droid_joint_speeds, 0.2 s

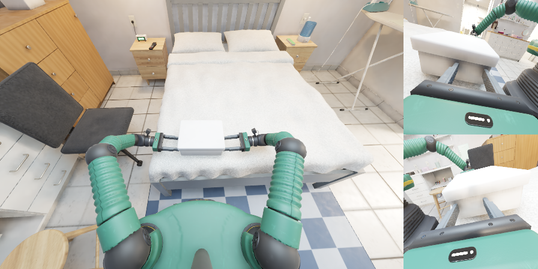R joints 24 75 3 69 63 93 34, 542 -140 625, 0 98 -18, 100 0 0, 69. L joints 34 77 18 68 49 86 39, 541 144 624, 0 -98 -18, -100 0 0, 68. Torso joints 352. Base. Head 0 54. Camera 107 0 1335, 58 0 -82, 0 -100 0

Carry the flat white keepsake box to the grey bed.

[0.00, 0.04, 0.00, -0.03, 0.00, 0.00, -0.01, 0.38, 0.00, 0.04, 0.00, -0.02, -0.01, 0.00, -0.02, 0.38, 0.000, 0.000, 0.000, 0.00, 0.00, 0.00]
